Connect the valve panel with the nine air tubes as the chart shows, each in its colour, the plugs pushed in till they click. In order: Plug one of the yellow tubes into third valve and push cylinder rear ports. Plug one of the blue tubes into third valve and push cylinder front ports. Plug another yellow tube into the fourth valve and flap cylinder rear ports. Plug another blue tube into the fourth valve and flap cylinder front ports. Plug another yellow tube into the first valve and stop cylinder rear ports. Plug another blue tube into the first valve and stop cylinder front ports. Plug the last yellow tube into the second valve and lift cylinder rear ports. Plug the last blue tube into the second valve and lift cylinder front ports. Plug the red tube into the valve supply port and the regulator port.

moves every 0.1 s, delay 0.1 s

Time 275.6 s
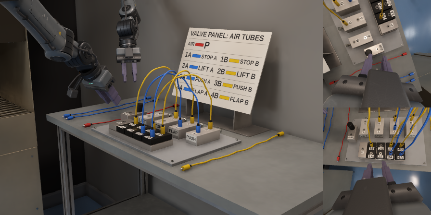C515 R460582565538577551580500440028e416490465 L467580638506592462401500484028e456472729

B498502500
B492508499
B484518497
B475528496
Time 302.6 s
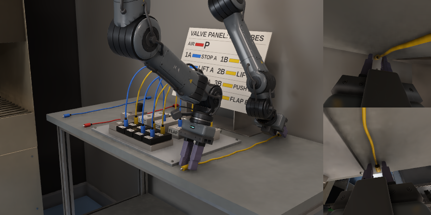C515 R517621520473593477564500423028e485522472 L606619594552560560424500565028e552505588

hold
hold
hold
hold
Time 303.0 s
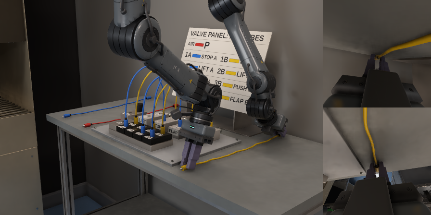C515 R517621520473593477565500424014e485522472 L606619594552560560424500566014e552505588

hold
L499502502
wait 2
R499493498503500496500 L497494500497500503500
R498484497506500493500 L494486497493499507500
R496477497508500490500 L494477492489498509500e519475540
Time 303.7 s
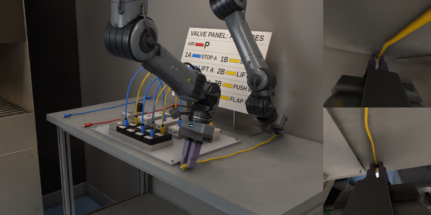C515 R517619519476595480565500424013e484522469 L605617594550564558424500566013e554504591

R496474497510500489500 L492473488487498511500
R494475497510499489500 L489473485487497511500
R494477497509498490500 L486476483487496511500
R493479497508498491500 L486478482486495511500
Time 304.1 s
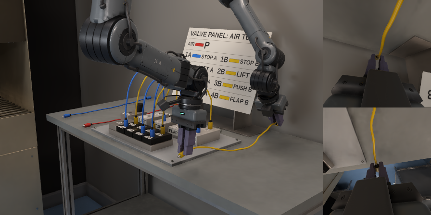C515 R515608518492599493565500424013e474521453 L601607588537581546422500563013e559494608

R494481498508498491500 L486479481486494510500
R493482498508498491500 L485480480486493510500
R493483497507498492500 L484481480486493510500
R493483497507498492500 L484481480486493509500
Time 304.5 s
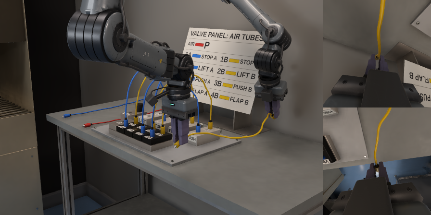C515 R512599517505600505568500426013e471518438 L594598580520593530417500555013e558490618

R493483498508498492500 L483481481486494509500
R493483497508497492500 L483481480486494509500
R494483498508497492500 L483479480485493509500
R495483499508498492500e509491479 L483477480485492508500
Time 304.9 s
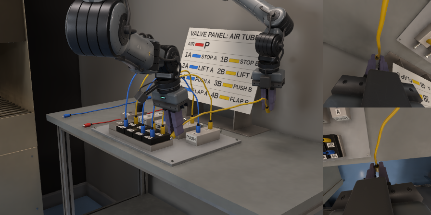C515 R509592516517597517570500429013e473514426 L587589571506599511412500547013e556488624

R496482501508498492500 L483474480485492507500
R498482502508498492500 L483471479485492506500
R500482504508497492500 L482468479486492506500e493489518
R501482506509497491500 L482466478486491506500e492488518
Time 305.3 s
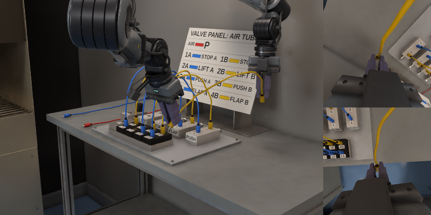C515 R508584516527592529573500431013e476510418 L579577562496599488407500536013e552485632

R502482506509498491500 L483464477485490505500
R501483506509498492500 L481464477485491504500
R501482507509497492500 L481464478485491504500
R501482506510497492500 L482463478485490504500
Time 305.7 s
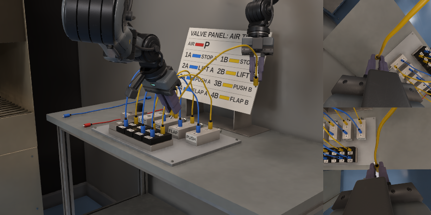C515 R508576519537582543575500434013e475507413 L571561552493594466402500522013e547480640

R501483506510498492500 L482465479485491503500
R501486505508498493500 L485471482488493502500
R500490504505498495500 L489479488491495501500
L494489493495497500500
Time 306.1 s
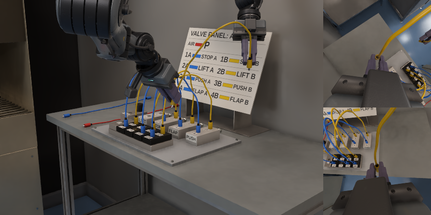C515 R509569521544572554578500437013e474504409 L564547544495585448400499510013e541476647

R500499501501500500500
hold
hold
hold
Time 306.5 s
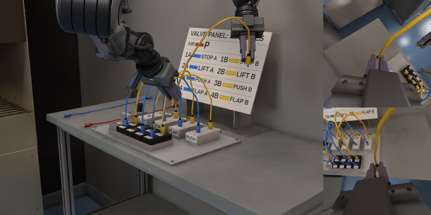C515 R509568522544571555578500437013e474504409 L563546543496584446400500508013e539475648

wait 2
B498502500
B494506500
B487512501
B481518502
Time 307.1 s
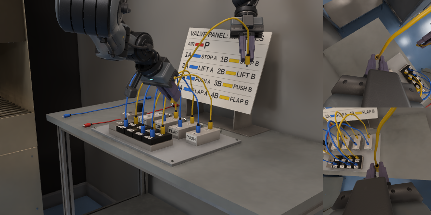C515 R508568523544571555578500437013e473504410 L562546544496584446400500508013e538475650

B474524502
L500500501 B469530502
B464535503
B459538503
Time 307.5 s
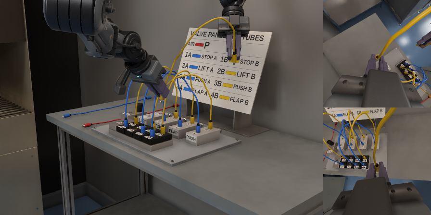C515 R499568534544571555578500438013e464504421 L553546555496584446400500507013e528475661

B456541503
B453544504
B451546504
B450547504
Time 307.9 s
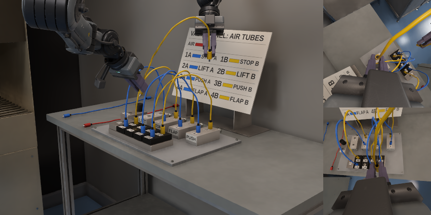C515 R482568555543571556579500439013e449504441 L536546577497584446400500506013e510475682

B450547504
B451546504
B453545504
R500500499 B455543503
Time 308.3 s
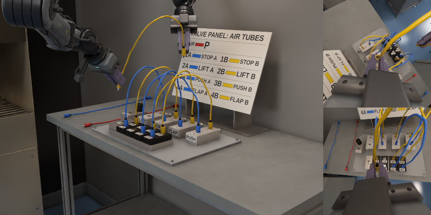C515 R462568578543571556580500440013e430504464 L516546601497584446400500505013e489475706

B459539503
B463535503
B468530503
B473525502
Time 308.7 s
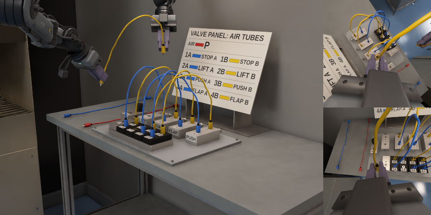C515 R446568598542571557580500440013e415504483 L499546621498584446400500504013e471475726

B479520501
B485514501
B492508501
hold
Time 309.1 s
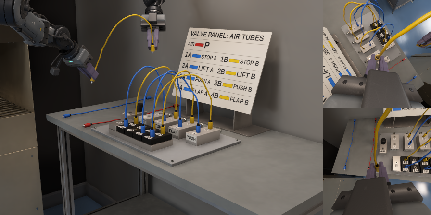C515 R437568608542571557581500441013e406504493 L490546632498584446400500504013e461475736

hold
hold
hold
hold
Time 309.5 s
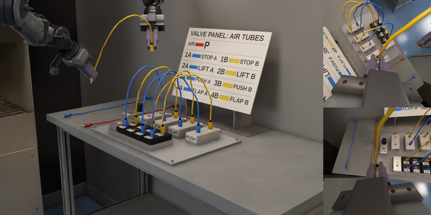C515 R436568608542571557581500441013e406504494 L489546632498584446400500503013e461475736

hold
hold
hold
hold
R508504491502501499500 L497506506500495500500
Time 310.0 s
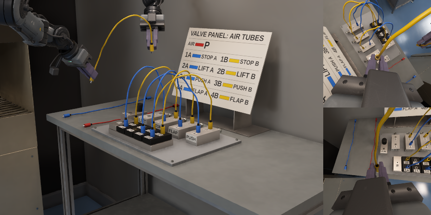C515 R436568608542571557581500441013e406504494 L489546632498584446400500503013e461475737

R517509481504503497500 L494514513499490500500
R524514471506504495500 L491520518498486500500
R529517466507505494500 L490524522498484500500
R531518463508506494500 L491528520498482499500
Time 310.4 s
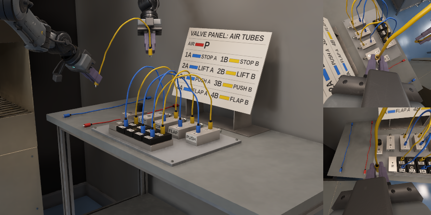C515 R443572601547566559578500438013e408500489 L487551637505583445400500490013e454473741

R532518463508506493500 L494533517498482499500
R531518463507506493500 L498539512498483499500
R532519464507506493500 L503544507499483499500
R532519469507506493500e507504503 L507548501499483499500
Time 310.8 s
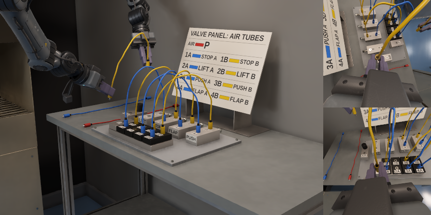C515 R457580585558553561572500431013e411495484 L485566644520582446406500465013e444473744

R532517476506505493500 L510550496499484499500
R530516493505505494500 L514548489499486499500
R526515506504504495500 L516544483499488499500
R520511513503503496500 L514534484500490499500
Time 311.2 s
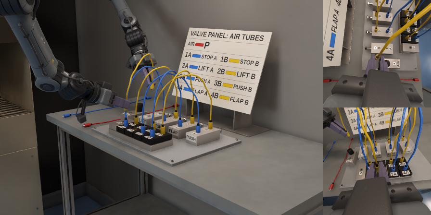C515 R470588575568541561567500426013e413499488 L489587643533580451417500444013e440488736

R515507511502502498500 L510523486500493499500e503521479
R507504506501501499500 L506511492e504510489
hold
hold
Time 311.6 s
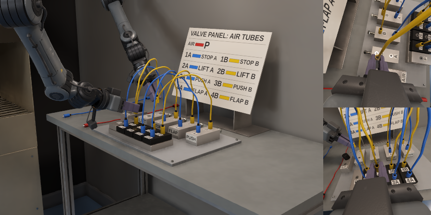C515 R477591580571536560565500424013e414505495 L494598637539580454424500435013e440498727

hold
R500500500
L500500500
hold
L501501499
hold
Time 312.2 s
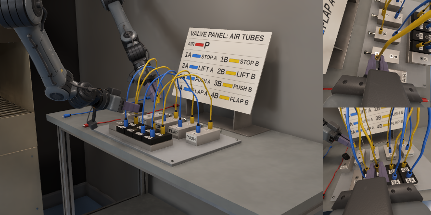C515 R477591580571536560565500424013e414505495 L494598637539580454423500436013e440498727

hold
hold
R506506505 L503504497
R512513510 L505508494
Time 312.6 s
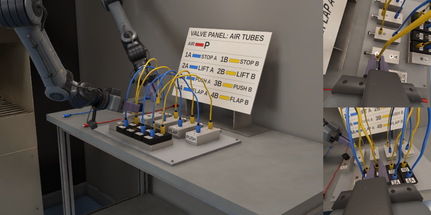C515 R477591580571536560565500424013e414505495 L494598637539580454423500436013e440499726

R515516512 L507509493
R513516510 L506509494
R509513507 L504508495
R505510504 L501507497
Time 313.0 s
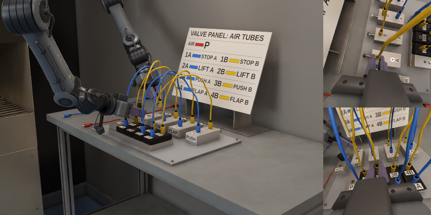C515 R483598584571535560565500424013e417510502 L496602634539580454423500436013e442502722

R502508502 L500505499
R500507500 L500505500
R499508500 L500506500500500501500
R498508499499500501500 L499507500
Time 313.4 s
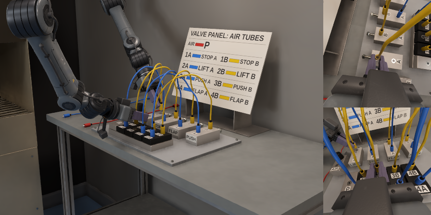C515 R484601585571536560565500424013e418512506 L497604634539580454423500436013e442503720

R499505500 L499505501
hold
hold
hold
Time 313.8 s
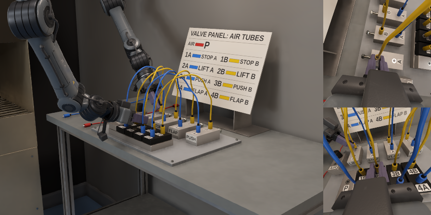C515 R484603585571536560565500424013e418513507 L497606633538580454423499436014e442504720

hold
R498505499 L498505502501500501500
R497508499499500502500 L497507503502500501500
R496510498 L497509503
R496511498 L497510503
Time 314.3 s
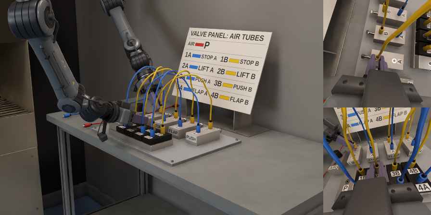C515 R484604585571536560565500424013e418513508 L497607633538580454423500436013e442504719

R496510498 L497509504
hold
R498504499 L499503502
R499501500499500501500 L500501501501499500500
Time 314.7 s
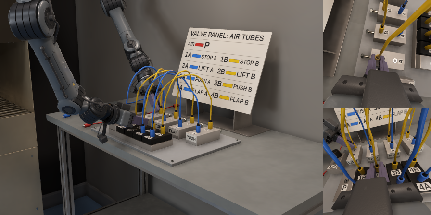C515 R484605585571535560565500424013e417514509 L497608633538580454423500436013e442505719

L500500501500499500500
hold
hold
R499501500500500500515 L500500501500500500515
hold
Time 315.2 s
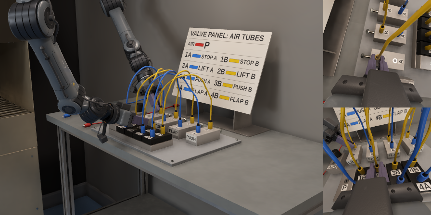C515 R484605585571536560564500424013e418514509 L497608633538580454424500435013e442505718

hold
hold
hold
hold
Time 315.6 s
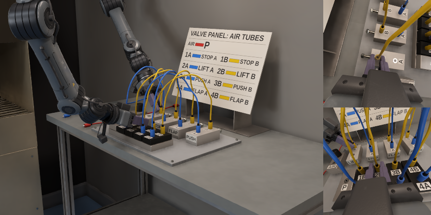C515 R484605585571536560564500424026e417514509 L497608634538580454424500435024e442505719

R497497496 L497494503
R489493490 L491484509
R479488483 L484475515501502501500
R471484476499500501500e489482470 L476469516503507502500
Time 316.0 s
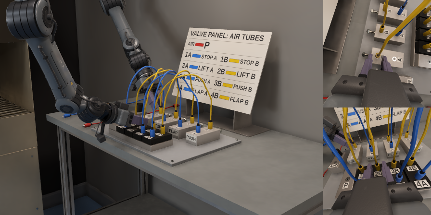C515 R482604583571536560564500424028e416513506 L495605635538580454424500435028e441502722

R468481473497500503500e490476465 L472469513505511503500
R470480474496500505500 L470473508507514505500
R476482480495498507500 L470478507508516505500
R483485488494495507500 L468483509508517504500
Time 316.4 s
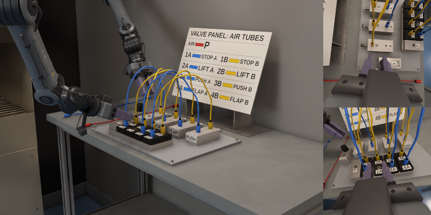C515 R468596572569542558564500424028e411503492 L483592641528585455415500447028e440491733

R490487496494492506500 L467486513507517504500
R493490502494491506500 L465488517507518503500
R496491504495490505500 L465489519506518502500
R497491505495489505500 L464490519506517502500
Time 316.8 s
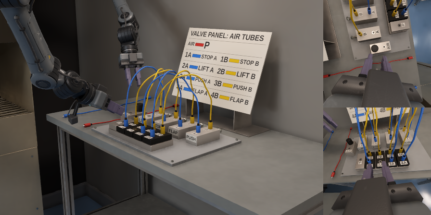C515 R463590569559554560572500430028e413493482 L469585647512591460404500471028e441483739

R497491504494489505500 L464490518507517502500
R496491504493489505500 L464490518507518501500
R496493504494490504500 L468491517506516500500
R497494503496493503500 L476493513505512500500
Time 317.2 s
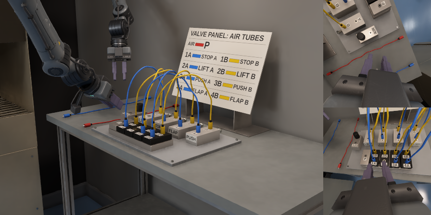C515 R461586571544564563582500443028e418486477 L453580655501595468400500497028e439476744

R498496502497496502500 L485496508503507500500
R499499500499498501500 L493498503
hold
R500500500
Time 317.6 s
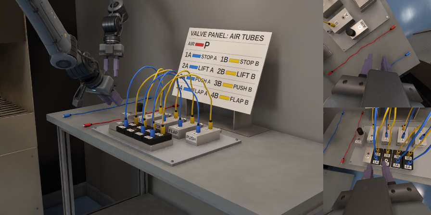C515 R460584572537568563586500449028e420484475 L445578659497596473400500509028e438472746

hold
hold
hold
B496506498
B488516496
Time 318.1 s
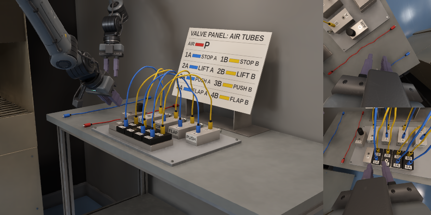C515 R460584572537568563586500449028e420484475 L446578659497596472400500509028e438472745

B479528494
B472537491
B467544489
B465547489
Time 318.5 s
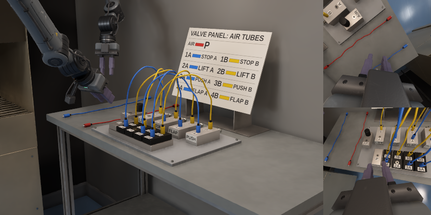C515 R451584585539568563585500447028e410484487 L438578672497596473401500511028e434473756

B465547489
B467544489
R501500499 B472538491
B478529493
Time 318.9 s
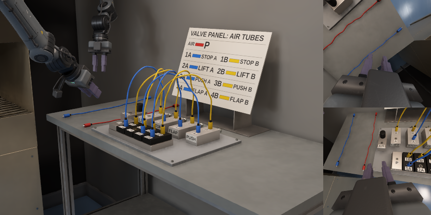C515 R437584606541568561583500444028e393484509 L427578693496596473401500515028e425472777

B486518495
B495507498
hold
hold
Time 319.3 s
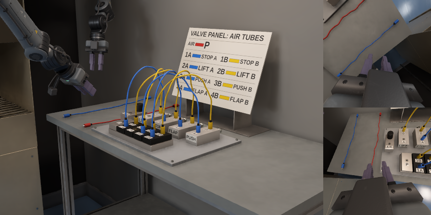C515 R432584612542568561582500443028e385484519 L423578700496596473401500516028e422472787

hold
hold
hold
R495502508497501502500 L508505504503504499500
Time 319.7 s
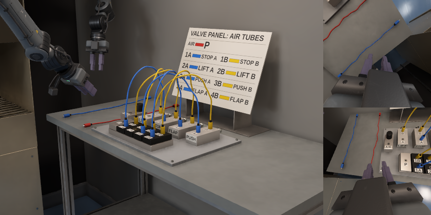C515 R433584612542568561582500443028e386484518 L424578699496596473401500516028e422472786

R490505516494502504500 L516510509506508499500
R485508524492502506500 L523514514509511498500
R483510528490503507500 L526516516511513497500
R481510531490503508500 L528518518512514496500
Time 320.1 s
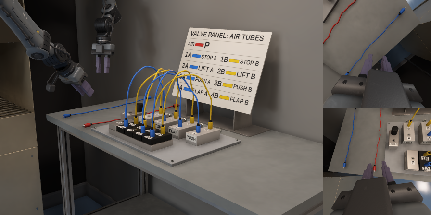C515 R428587620538576553581500441028e386489521 L431583704495598483404500528028e425476784

R480511531490503508500 L529518518512515496500
R481511530489503508500 L528518517512515495500
R481511530489503508500 L528518518511514494500
R481511530490504508500e503527534 L527518519511514493500
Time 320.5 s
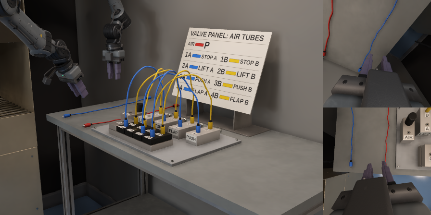C515 R419592633531587538578500437028e385501532 L444591711501600501413500549028e431483778

R480511530490504509500 L527518519511514492500
R482511528489503510500 L526517517511512491500
R483511527488503510500 L524515517512510490500
R485511525488503510500 L522513515513508489500
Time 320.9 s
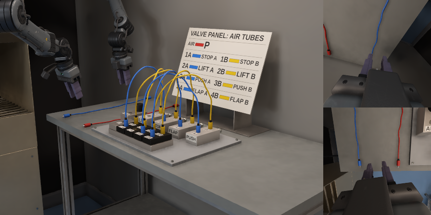C515 R411597646520595522575500433028e386512548 L455598720514598517424500565028e433486775

R487511523488502511500 L519511515513506487500
R489512519488502512500 L517509514513504486500
R489512517487502513500 L516508514513502486500
R490511516487502513500 L515507512513501486500
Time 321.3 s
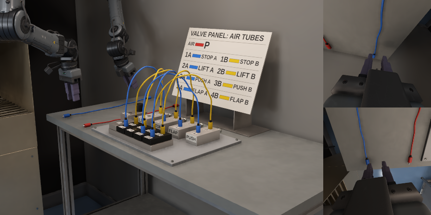C515 R405602655503600504572500431028e382519567 L464603726534588534430500571028e437489770

R492511515487502513500 L515507513513501486500
R492512514487502513500 L515507513513501486500
R491511514487502513500 L515506512513501486500
R493509511490502510500 L512505509511501489500
